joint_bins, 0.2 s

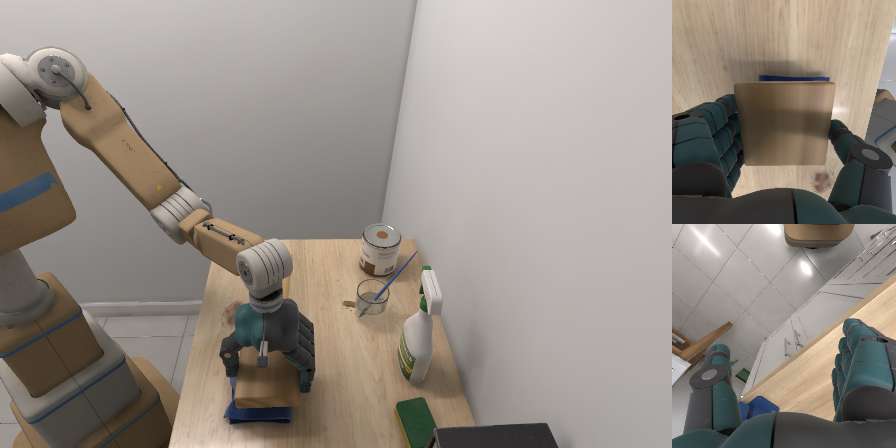R joints 55 15 62 18 -115 -81, 660 -242 1108, 0 0 -100, 0 100 0, 156, tips 0 -96 181, 43 93 184, 14 93 184, -14 93 184, -43 93 184. L joints 36 17 76 22 -106 53, 609 268 1000, 6 -7 -100, -71 -71 1, 119, tips 0 75 181, 43 -70 184, 14 -70 184, -14 -70 184, -43 -70 184. Torso joints 689. Camera 982 -21 1757, -48 61 -63, 75 65 6

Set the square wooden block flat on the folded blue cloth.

128 128 128 128 128 128 255 128 128 128 128 128 128 128 128 128 128 128 128 128 128 128 127 127 127 127 129 128 170 128 128 128 128 128 128 128 128 128 128 128 128 128 128 128 128
